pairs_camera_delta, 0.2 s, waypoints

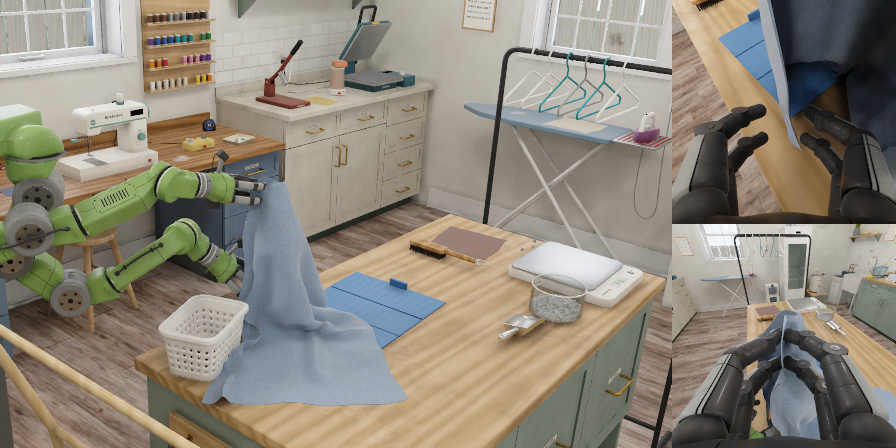R -191 -81 1921, 77 5 64, 59 31 -74, 0, tips 19 -5 148, 18 6 146, -18 4 147, -18 -5 147. L -218 168 2098, 68 54 50, 23 48 -84, 40, tips 19 29 146, 18 -28 146, -18 -27 146, -18 28 146. Camera 1924, 5 -93 -36

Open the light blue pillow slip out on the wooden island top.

R: position x=+0 y=+0 z=+0 grip=+1 thumb thumb_x=+0 thumb_y=+36 thumb_z=-26 index index_x=+0 index_y=-45 index_z=-36 middle middle_x=+0 middle_y=-43 middle_z=-37 ring ring_x=+0 ring_y=+44 ring_z=-37 | L: position x=+4 y=+0 z=+1 rotation rx=-0.2 ry=+0.1 rz=-0.4 grip=+4 thumb thumb_x=+0 thumb_y=+2 thumb_z=+1 index index_x=+0 index_y=-2 index_z=+1 middle middle_x=+0 middle_y=-3 middle_z=+1 ring ring_x=+0 ring_y=+3 ring_z=+1
